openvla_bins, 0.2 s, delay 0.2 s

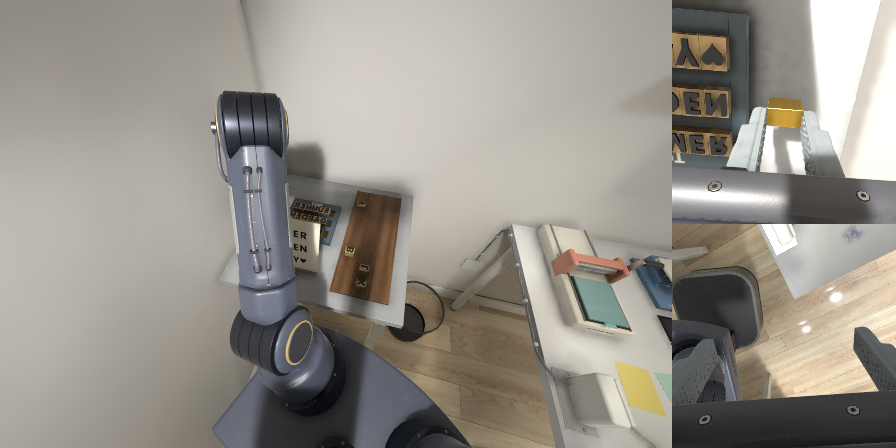R 530 200 158, 0 62 79, 81 46 -36, 110. L -213 -66 829, 0 62 79, -97 -19 15, 27. Base. Head 36 52. Camera 1483, 0 -62 -79

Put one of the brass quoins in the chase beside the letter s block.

128 128 128 128 128 128 255 142 127 128 128 145 150 42 128 128 128 128 128
